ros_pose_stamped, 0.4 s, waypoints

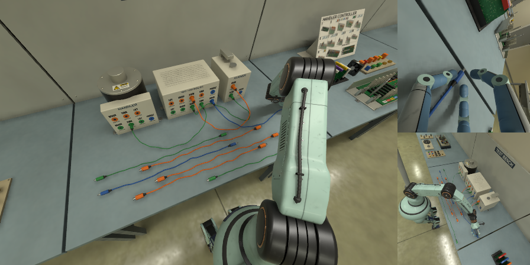R 441 -578 31, 0 -82 -57, -87 -28 41, 29, tips 0 -23 147, 20 11 147, -19 11 146. Base. Head -22 55. Camera 39 183 670, 53 -21 -82, -38 -93 0
pose: {position: {x: 0.4413, y: -0.5783, z: 0.0314}, orientation: {x: 0.766, y: -0.445, z: 0.231, w: 0.402}}
gripper: {position: 0.0288}
thumb: {thumb_x: 0.0000, thumb_y: -0.0226, thumb_z: 0.1466}
index: {index_x: 0.0196, index_y: 0.0114, index_z: 0.1469}
middle: {middle_x: -0.0189, middle_y: 0.0113, middle_z: 0.1465}
base: {forward: 0.0000, left: 0.0000, turn_left: 0.000}
head: {pan: -0.385, tilt: 0.961}

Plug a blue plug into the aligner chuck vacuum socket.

pose: {position: {x: 0.4426, y: -0.5827, z: 0.0227}, orientation: {x: 0.767, y: -0.443, z: 0.234, w: 0.401}}
gripper: {position: 0.0291}
thumb: {thumb_x: 0.0000, thumb_y: -0.0227, thumb_z: 0.1467}
index: {index_x: 0.0194, index_y: 0.0114, index_z: 0.1470}
middle: {middle_x: -0.0188, middle_y: 0.0113, middle_z: 0.1465}
